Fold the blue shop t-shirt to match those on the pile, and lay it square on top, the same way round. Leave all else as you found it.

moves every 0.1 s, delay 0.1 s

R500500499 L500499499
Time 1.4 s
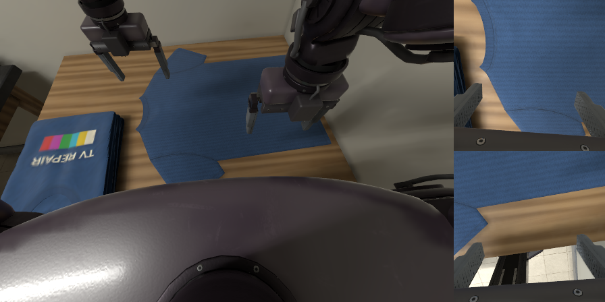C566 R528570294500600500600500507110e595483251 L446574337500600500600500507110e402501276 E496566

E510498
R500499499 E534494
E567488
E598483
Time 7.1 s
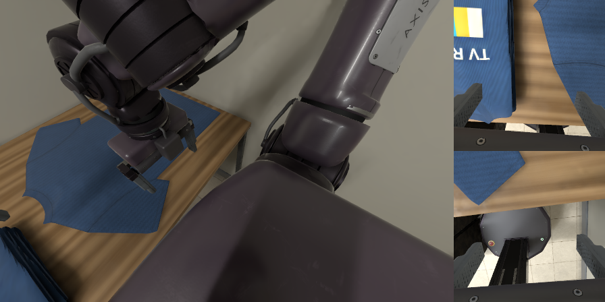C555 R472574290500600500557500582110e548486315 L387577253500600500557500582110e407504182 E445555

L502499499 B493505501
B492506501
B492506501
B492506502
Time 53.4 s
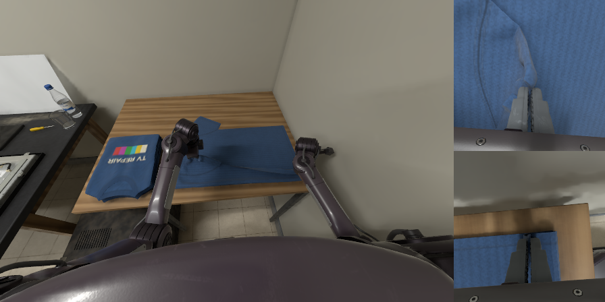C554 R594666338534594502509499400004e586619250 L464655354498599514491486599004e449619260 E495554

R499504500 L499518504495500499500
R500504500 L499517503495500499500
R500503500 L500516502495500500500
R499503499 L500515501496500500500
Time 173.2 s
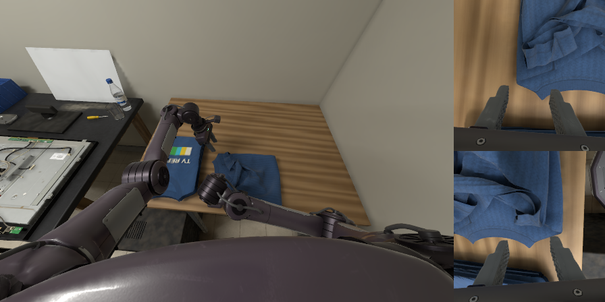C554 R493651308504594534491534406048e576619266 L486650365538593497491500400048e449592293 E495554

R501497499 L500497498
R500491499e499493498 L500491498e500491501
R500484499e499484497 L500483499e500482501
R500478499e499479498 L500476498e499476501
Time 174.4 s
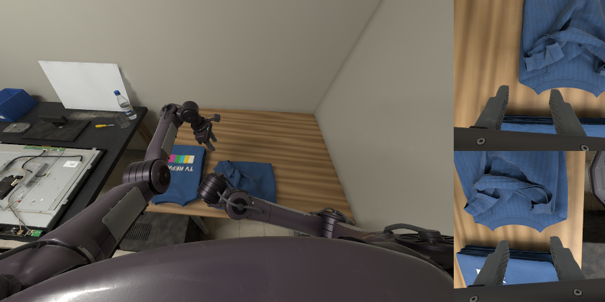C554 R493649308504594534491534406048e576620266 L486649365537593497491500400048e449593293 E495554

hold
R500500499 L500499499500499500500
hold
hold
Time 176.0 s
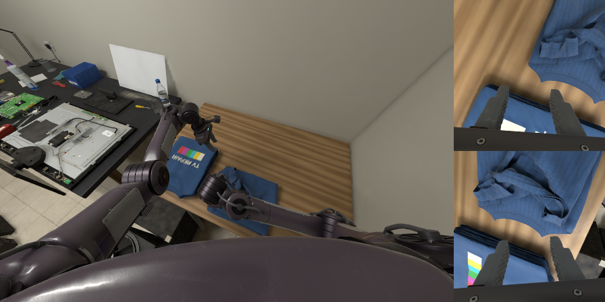C554 R493651308503594534491534406048e573619263 L485651365537593497491500400048e446592293 E495554

B501491511
hold
hold
hold
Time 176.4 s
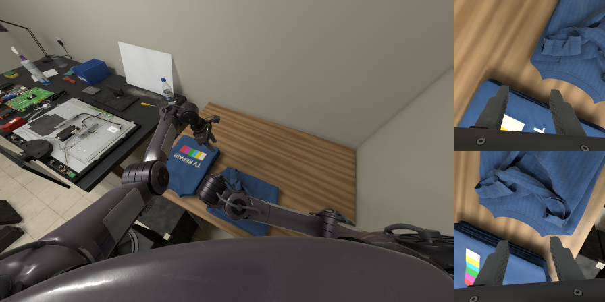C554 R493651307504594534491534406048e575619265 L485651365537593497491500400048e447592292 E495554

hold
hold
hold
hold
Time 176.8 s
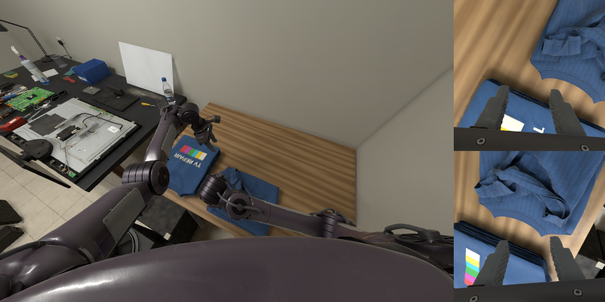C554 R493651308504594534491534406048e576619265 L486651365537593497491500400048e448592293 E495554

hold
R508499499500498500496 L496501499502498500496
R518500501500496500500 L494503501503497500500
R523501501500496500500 L494504501504496500500
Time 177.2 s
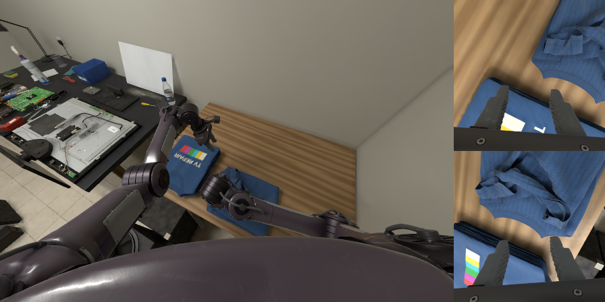C554 R496651308503594534493534406048e577619264 L485651366537593499493502400048e449593292 E495554

R524500502500495501506 L494504501505496499506
R526500502500494500500 L492506500505495499500
R526501502500494500500 L491506500505495500500
R525501503500494500500 L491506499506495500500
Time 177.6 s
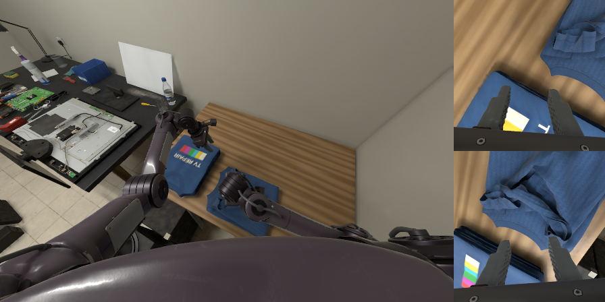C554 R507651309499594533501533406044e585618255 L482654367538592508500509400044e447600287 E495554

R526502503499494500500 L492505498506494499500
R526502504499493501500 L492506496507494499500
R525502505500492501500 L492506495507494500500
R524502507500492500500 L492506494507493500500
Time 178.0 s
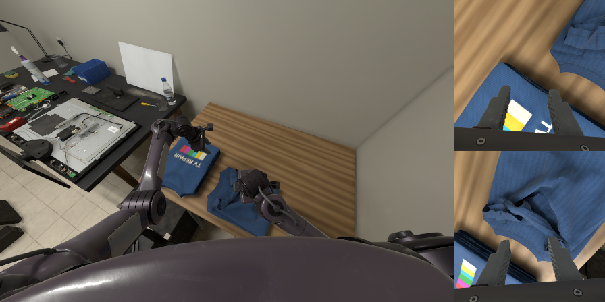C554 R518652311494595532510532406044e587619238 L478657366537591520509518402044e444608278 E495554

R522503509500492500500 L492506494508493499500
R518504510500492500500 L492506493508493499500
R515504511500491500500 L492505492507492499500
R512504513499490499500 L493505489505491498500
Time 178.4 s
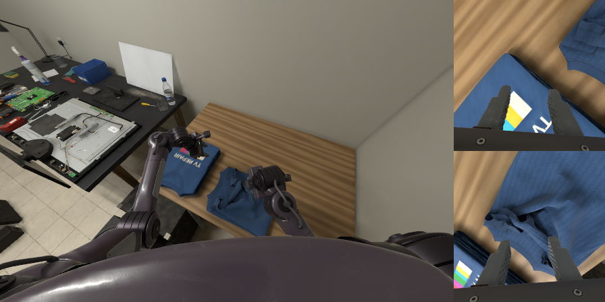C554 R527654316490595530522532408044e574621221 L475660364535587534520529406044e440616266 E495554

R509505515497489498500 L495505486503489497500
R508505517497488497500 L495504482501487496500
R507506518497487497500 L497504477499486495500
R506507518496487497500 L498504473499486495500
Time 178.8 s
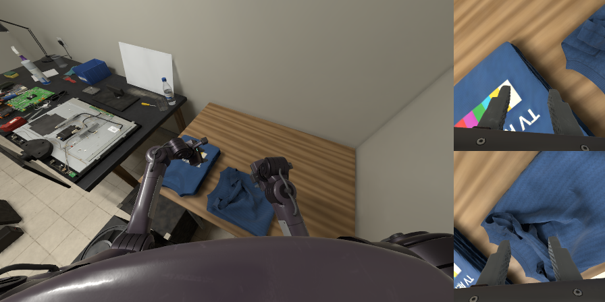C554 R532656323488596524539527412044e558623222 L472662358532584543537530412044e438622253 E495554

R504507518496487497500 L499504471499487495500
R503507516497487497500 L500503470499487495500
R501507514497487497500 L501504469499486495500
R500508512496488497500 L503504469499486495500
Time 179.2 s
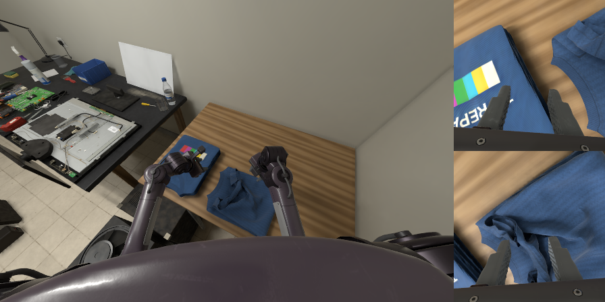C554 R533660330488598517555521419044e551625233 L472663347530583547555526420044e438625237 E495554

R498508509496488497500 L505504471498487495500e499499466
R496508505497489498500 L507505473497489496500e500498473
R495508503497490498500 L509506474496491497500e498497479
R494508501496492498500 L511507475495492498500e496497484
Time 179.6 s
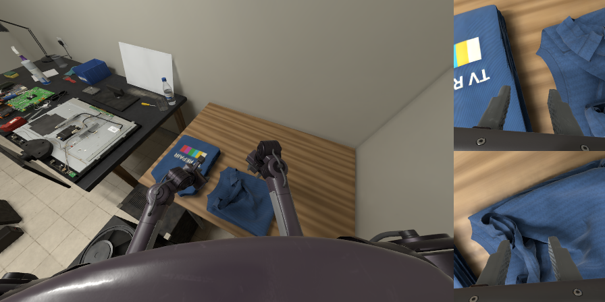C554 R532663335489599509570514430044e549625241 L474666334526583550571519432044e437625221 E495554

R493508501496492499500 L514508474494493499500e495497487
R492508502496493499500 L516507474494493499500
R492507502497493499500 L518507474495493499500
R492508502497493499500 L519507475495494499500
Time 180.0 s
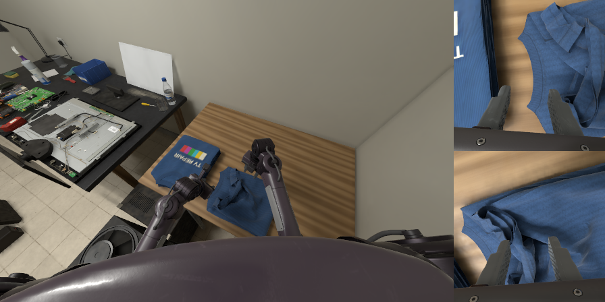C554 R529668336491600501579508439044e549625246 L481669322522586545580511441044e434623214 E495554

R492507502497494499500 L519507475495494499500
R492507502497494499500 L520506477495494499500
R492507501497494499500 L520506478496495499500
R493506501498495499500 L519506480496495499500
